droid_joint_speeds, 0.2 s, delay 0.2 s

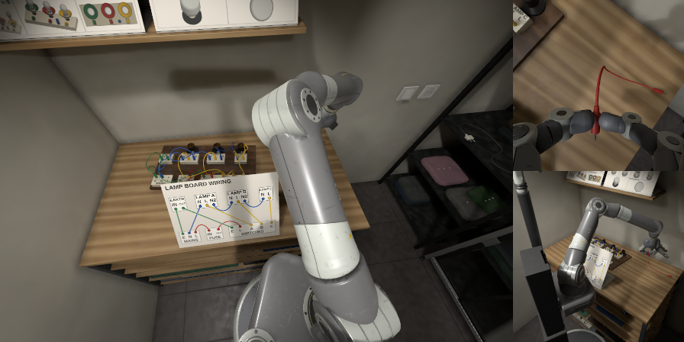R joints -46 51 -61 92 46 74 -20, 702 129 232, 20 22 -95, 82 -57 4, 4, tips 0 -17 158, 30 121 160, 0 11 158, -30 126 156. Torso joints 838. Base. Head 16 55. Camera 10 176 877, 55 16 -82, 27 -96 0

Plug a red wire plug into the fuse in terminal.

[-0.83, -0.53, -0.43, 0.58, -0.01, -0.55, 1.05, 1.00, 0.000, 0.000, 0.000, 0.000, 0.000, 0.000, 0.000, 0.000, 0.000, 0.000, 0.000, 0.000, -0.001, 0.000, 0.000, 0.00, 0.00, 0.00]
